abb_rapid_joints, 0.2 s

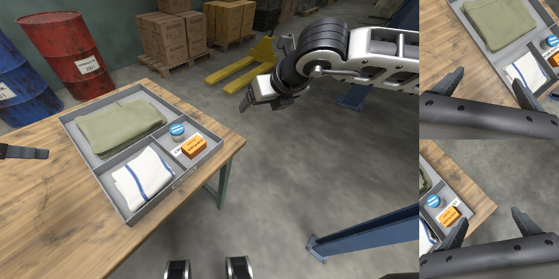R joints 94 52 -88 122 -113 77 62, 470 -157 206, 51 11 -85, 20 -98 0, 85. L joints 85 112 -76 141 -96 66 29, 324 377 215, 52 -2 -85, -5 -100 0, 95. Torso joints 401. Base. Head -3 49. Camera 118 -4 471, 66 -3 -75, -5 -100 0
T_ROB_R: MoveAbsJ [93.8,51.9,-88.1,122.3,-112.6,76.8,61.6], vmax, fine, tool0;
T_ROB_R: g_MoveTo 84.5;
T_ROB_L: MoveAbsJ [84.8,112.4,-75.7,141.0,-96.2,66.3,28.8], vmax, fine, tool0;
T_ROB_L: g_MoveTo 95.2;
Set_torso [400.8];
Set_base [0.0,0.0,0.0];
Set_head [-2.9,48.7];

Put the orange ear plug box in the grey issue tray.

Stop;
